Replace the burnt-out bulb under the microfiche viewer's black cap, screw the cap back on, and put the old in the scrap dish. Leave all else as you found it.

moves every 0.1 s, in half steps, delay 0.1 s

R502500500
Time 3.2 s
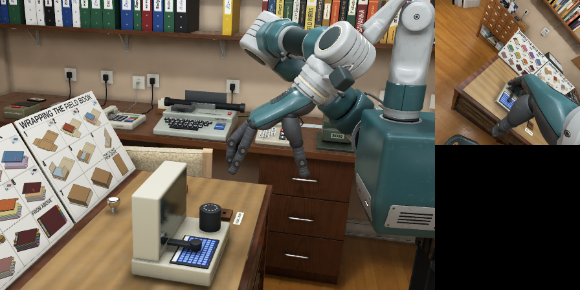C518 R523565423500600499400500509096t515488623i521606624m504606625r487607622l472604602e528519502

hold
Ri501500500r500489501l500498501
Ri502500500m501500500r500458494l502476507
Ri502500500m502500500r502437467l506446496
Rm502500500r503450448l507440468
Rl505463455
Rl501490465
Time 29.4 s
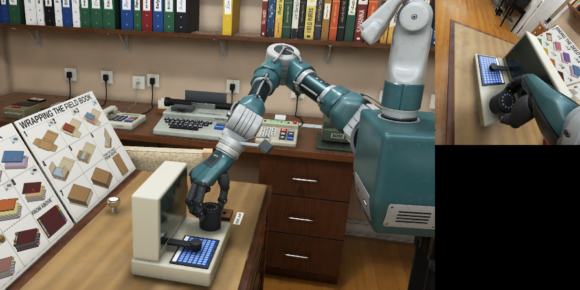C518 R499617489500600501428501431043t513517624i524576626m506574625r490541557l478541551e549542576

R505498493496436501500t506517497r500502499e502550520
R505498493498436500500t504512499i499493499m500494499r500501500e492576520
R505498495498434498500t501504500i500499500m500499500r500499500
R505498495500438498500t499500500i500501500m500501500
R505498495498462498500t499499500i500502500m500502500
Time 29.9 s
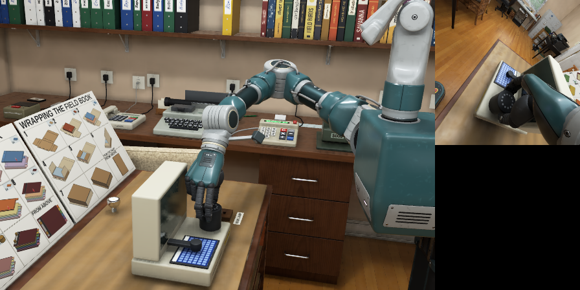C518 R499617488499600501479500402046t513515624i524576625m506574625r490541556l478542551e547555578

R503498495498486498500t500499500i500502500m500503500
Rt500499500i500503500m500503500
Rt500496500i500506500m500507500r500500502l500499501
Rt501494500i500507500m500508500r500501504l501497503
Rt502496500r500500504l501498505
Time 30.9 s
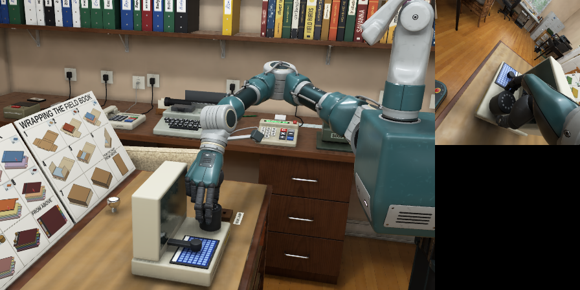C518 R499617488500600500460500408061t515509624i524585625m506585625r490540564l478539557e549553579

R505500497500566500500r500500502e510470498
R505500497500568500500l501500502
R504500499500572500500r500501501
R502498498502576500500
R502498498502584500500
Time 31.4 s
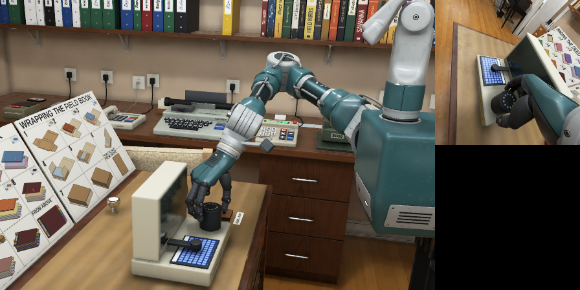C518 R500617488501600500413501451061t515509624i524585625m507585625r490540566l479539559e547547576

R503500497500590500500
R503500497500592500500e439482437
R503500497502592500500
R503500497502592500500e439478417
R504502499502590498500
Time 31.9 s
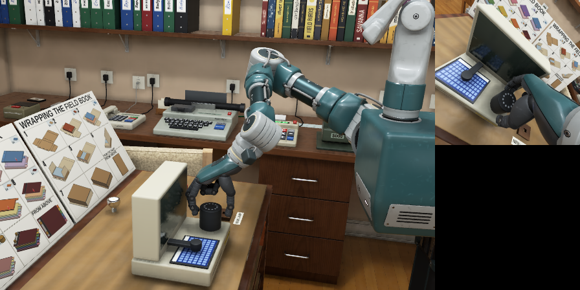C518 R500617488500600499405500532061t515509624i524585625m507585625r490540566l479539559e532543560

R504500499502590498500
R504500499503586497500t500505500i500495500m500495500e459500431
R504500499503576497500t500511500i500489500m500489500e472486438
R504500499502556498500t500509500i499496500m499496500e487474452
R504498499502528500500t500499500i500499500m500499500
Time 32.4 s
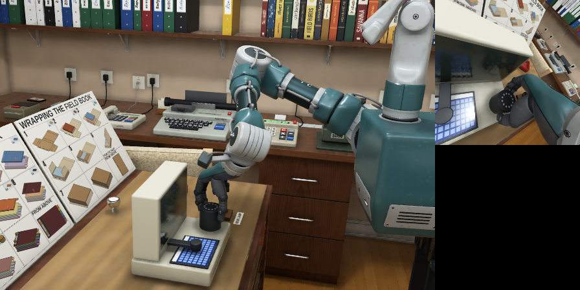C518 R500617489500600500449500586048t515516625i524579626m507578625r490540566l479539559e523540543

Rt501508499i499495499m500495499
R502500500500502500500t502525495i499486498m500487497r500500497l500500498
R502500498500488500500t503539488i498479496m499481494
R501500496500464500500t503539487i498479496m499483494r500500497l501500497
R501498496500440500500t504537488m499483494r500500497
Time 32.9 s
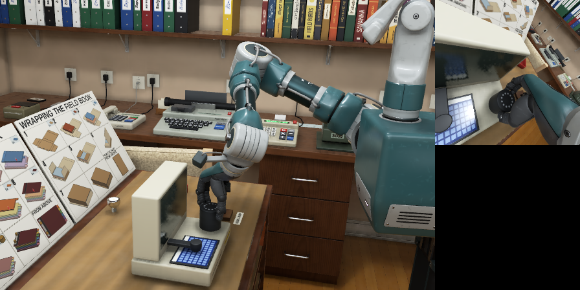C518 R500617489500600500442500582043t514518624i524578625m506575625r490540563l479539557e524539544

R501498496500420500500t504532491i498481497m500484496r500500497l501501498
R499498496498412500500t503526493i499484497m500487496r500500497l500500498
R501498494498410500500t503520496i499487498m501490498r500500497l500500498
R501498494498408500500t502514497i500490498m501492498l500500498
R500498492500408500500t503509499i500492499m501494499r500501497l500501498
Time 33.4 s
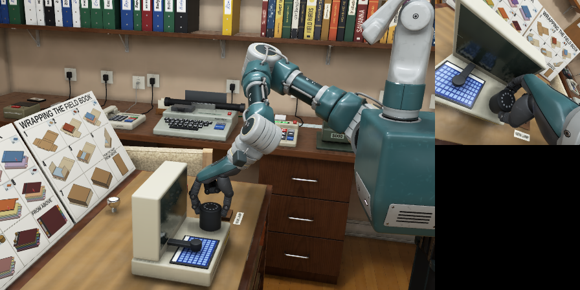C518 R499617489501600500401500517044t513518624i524578625m506575625r490540559l479540554e535542563

R502496491498408500500t503508499i500493499m500495499l500501498e565522574
R504496491498408500500t504510499i499493499e563520562
R504496491498412500500t505516498i499491499m500493498r499501499l500501499e554516552
R505498493498420498500t505519496i499489498m500490497
R505496493498426498500t505520496i499488498r500501499l500501499
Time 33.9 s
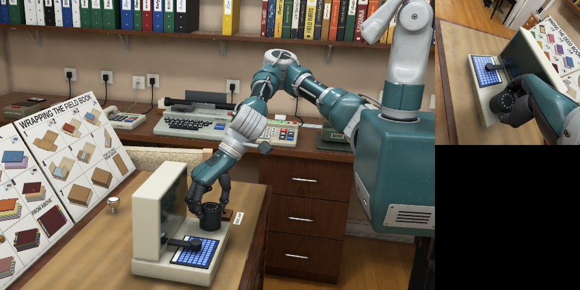C518 R499616489500600501420501440044t513517624i523577625m506575625r490542557l478541551e548546577

R503496493498430500500t506520496r500502499
R502496491496432501500e501540512
R502496491498434498500t505519497i499489499e490562512
R503496493498436498500e482554500
R503498495498444498500i499490498m500493498
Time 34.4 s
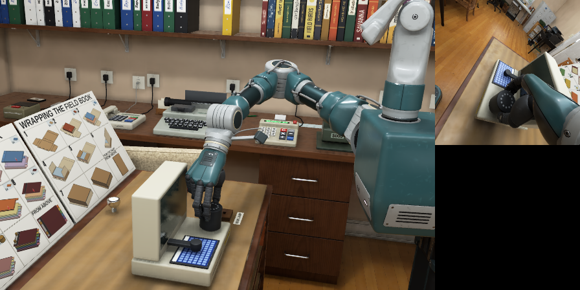C518 R499616488500600501471501404044t516516624i523576626m506573625r490543556l478542551e548556579

R501498496498466498500
Rt502518497i499492499m500495499
hold
hold
hold
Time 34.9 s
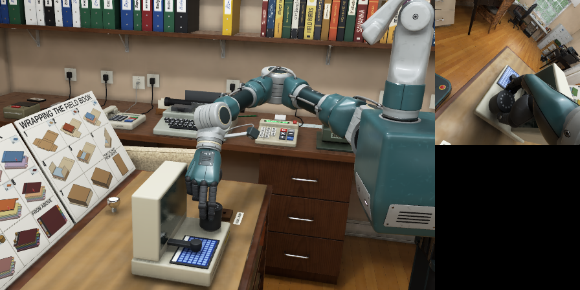C518 R499616488500600500486500401044t516516624i523576626m506574625r490543556l478542551e546558578

Rt501518497
Rt501517497
hold
hold
R503486495
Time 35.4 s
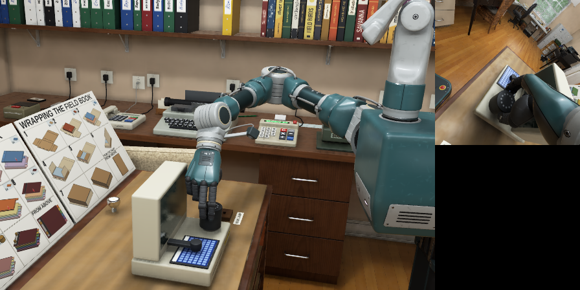C518 R499616488500600500485500401044t515516624i523576626m506574625r490543556l478542551e546558578

R503470495
R502456498
R502450500
R506456507t501515498
R510466516t501514498m501495499
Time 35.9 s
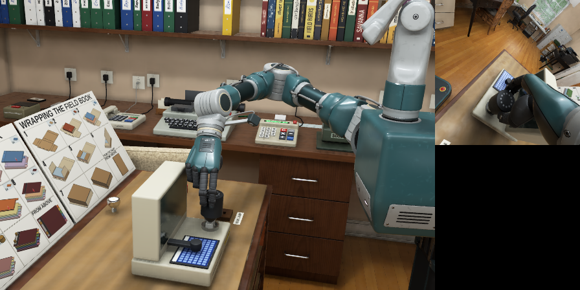C518 R499605488500600500485500401043t515517624i523577626m506574625r490543556l478542551e548555579

R516484535e533498521
R518498553
R509512572t501513498i499492498
R497522580502500500500
R479534580m500496499
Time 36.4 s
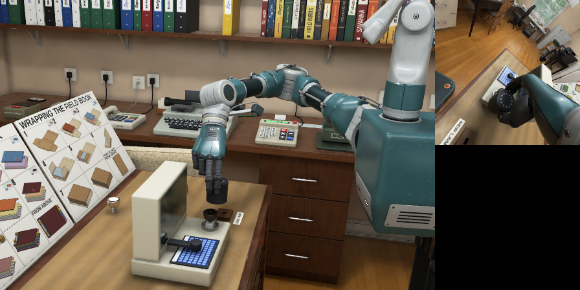C518 R501606504500600500485500401043t515517624i524577625m506574625r490543556l478542551e559559586

R465544573t501515498m500495499e519522512
R458556560t501517497i499491499m500494498e503518503
R461562547i499490499
R474558530
R487550515
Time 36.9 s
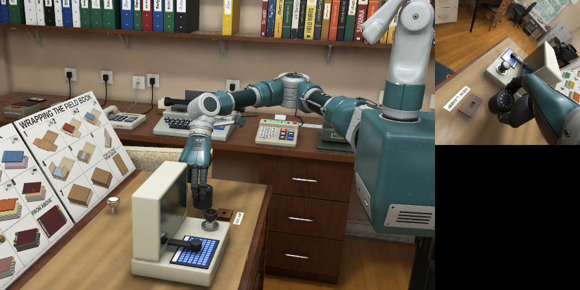C518 R491620520501600499485500401043t515517624i524577626m506574625r490543556l478542551e560565587

R495536505
R500526500
R502518498t502515498i499491499
R502512498
R502506498
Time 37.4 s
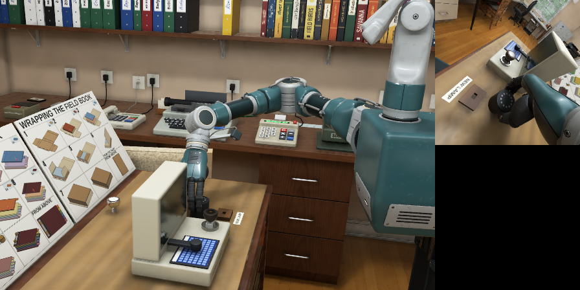C518 R490627520500600500485500401043t515517624i524577626m506574625r490543556l478542551e559567587

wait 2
Rt501508499i499496499m500498499
Rt499500500i500500501m500500501
Rt500499500i500501500m500501500
Rt500498500i500501500m500501500
Rt500498500i500502500m500502500
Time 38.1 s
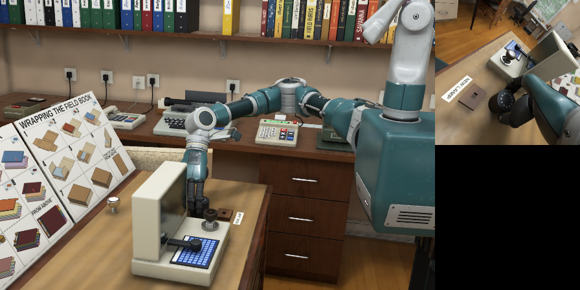C518 R490628520500600500485500401047t515515624i524578626m506575625r490543556l478542551e559567587

Rt500497500i500503500m500503500
Rt500493500i500507500m500509500r500498504l500499503
Rt500495500r500499503
Rm500506500r500498507l501498506
Rr500500504l500499504
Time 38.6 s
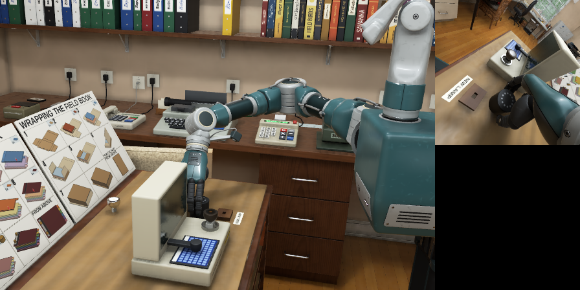C518 R491628521500600500485500401061t515509624i524585626m506584625r490542560l478540554e559567587

R502490498r500500504l500500503
R503474497500502500500r500500502l500500502
R505458495500506500500t500505500i500497499m500496500r500499503l501499503
R509448492500510500500e511480504
R520446479500514500500i500496500e518476506
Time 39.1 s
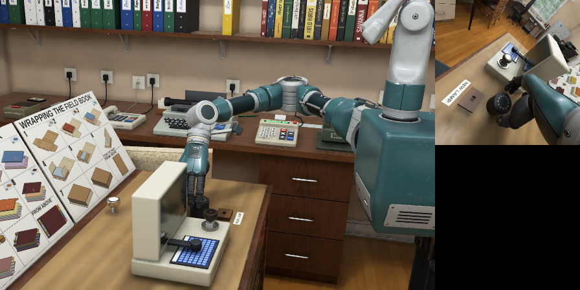C518 R491620520500600500481500402056t515512624i524583625m506582625r490541565l479539560e561565588

R536446459500520500500t501508499i499496500m500496499l500500499e524478509
R548454438500522500500t500501500i500498500m500499500l500501500e520480506
R551464422500520500500t500499500e504480499
R540478410500516500500e479474486
R520490406500512500500
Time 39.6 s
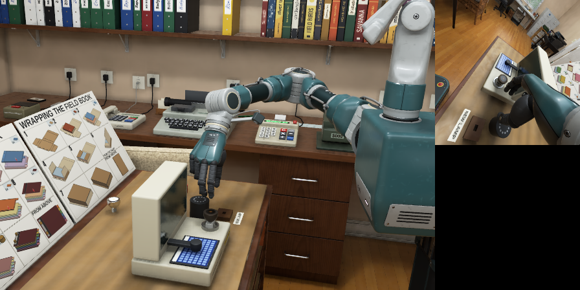C518 R502610504500600500464500407051t515514624i524580625m506580625r490541566l479540560e562558588

R502498416500508500500l500499500
R490502433
R486508452498502500500
R488512472498502500500
R493510487
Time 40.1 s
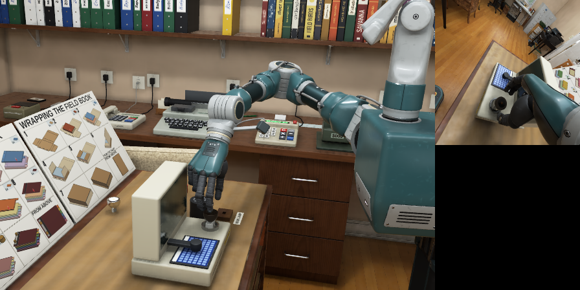C518 R499611488500600500460500408051t515514624i524580625m506580625r490540566l478539560e550555580

hold
hold
hold
R502500498
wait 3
R502508500
R500518502
